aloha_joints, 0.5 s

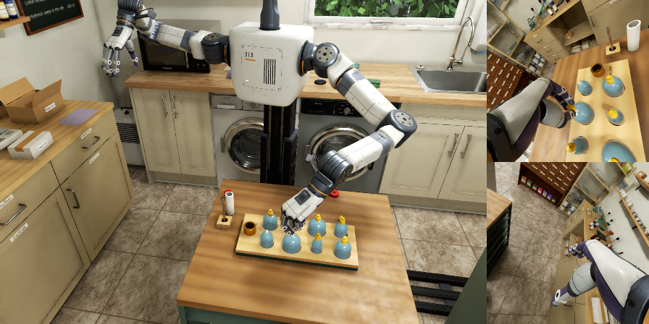R joints 73 101 -37 124 -83 85 -153, 379 -420 433, 0 0 -100, 100 0 0, 96, tips 15 -12 123, 21 106 124, 4 106 125, -13 107 122, -28 104 102. L joints 41 55 -46 93 77 -57 -20, 575 286 104, 0 0 -100, -73 69 0, 7, tips 16 -36 124, 24 -59 125, 5 -56 125, -10 -40 58, -21 -40 53. Torso joints 841. Base. Camera 1286 469 818, -75 -36 -55, -42 91 -2
[0.715, 0.966, -0.796, 1.623, 1.337, -0.993, -0.347, 0.07, 0.016, -0.036, 0.124, 0.024, -0.059, 0.125, 0.005, -0.056, 0.125, -0.010, -0.040, 0.058, -0.021, -0.040, 0.053, 1.271, 1.763, -0.640, 2.159, -1.443, 1.480, -2.674, 1.00, 0.015, -0.012, 0.123, 0.021, 0.106, 0.124, 0.004, 0.106, 0.125, -0.013, 0.107, 0.122, -0.028, 0.104, 0.102, 0.841, 0.000, 0.000, 0.000]

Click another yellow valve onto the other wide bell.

[0.707, 0.962, -0.797, 1.615, 1.340, -0.984, -0.357, 0.00, 0.016, -0.051, 0.119, 0.022, -0.049, 0.122, 0.005, -0.049, 0.122, -0.011, -0.042, 0.056, -0.021, -0.041, 0.051, 1.271, 1.762, -0.639, 2.159, -1.444, 1.481, -2.673, 1.00, 0.015, -0.012, 0.123, 0.021, 0.106, 0.124, 0.004, 0.106, 0.125, -0.013, 0.107, 0.122, -0.028, 0.104, 0.102, 0.841, 0.000, 0.000, 0.000]
